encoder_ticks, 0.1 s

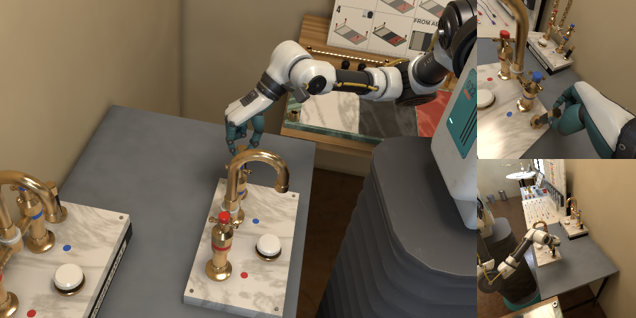R joints -13 39 131 42 -70 12, 369 -263 167, -4 16 -99, 96 28 1, 9, tips 15 30 124, 16 64 125, 6 44 66, -10 42 59, -21 40 53. Torso joints 449. Base. Camera 454 585 938, -7 -73 -69, -100 1 8
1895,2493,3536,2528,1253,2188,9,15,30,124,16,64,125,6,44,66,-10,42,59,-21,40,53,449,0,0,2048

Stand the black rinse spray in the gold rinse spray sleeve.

1916,2430,3533,2505,1196,2125,0,16,36,123,16,58,123,6,45,65,-10,42,59,-21,40,53,449,0,0,2048
